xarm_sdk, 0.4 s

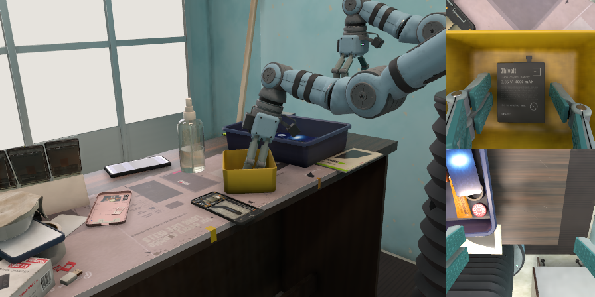R 553 -212 936, 0 0 -100, 0 -100 0, 120. L 558 233 787, 17 27 -95, 74 -67 -6, 71. Camera -60 879 1120, 71 -65 -29, -68 -73 -4
right.set_servo_cartesian([552.8, -212.4, 935.9, 180.0, 0.1, 0.0])
right.set_gripper_position(850)
left.set_servo_cartesian([558.4, 233.3, 786.6, -176.5, -18.0, 46.7])
left.set_gripper_position(503)

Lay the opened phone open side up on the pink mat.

right.set_servo_cartesian([552.7, -212.2, 936.0, 180.0, 0.1, 0.0])
left.set_servo_cartesian([557.3, 237.2, 821.0, -179.2, -14.8, 46.5])
